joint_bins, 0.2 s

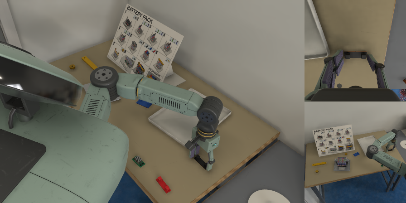R joints -22 96 89 114 84 88 119, 592 -262 25, 0 0 -100, -51 -86 0, 68. Torso joints 619. Base. Camera -119 -362 925, 69 29 -67, 39 -92 0

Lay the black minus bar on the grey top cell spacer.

128 128 128 128 128 128 128 59 128 128 128 128
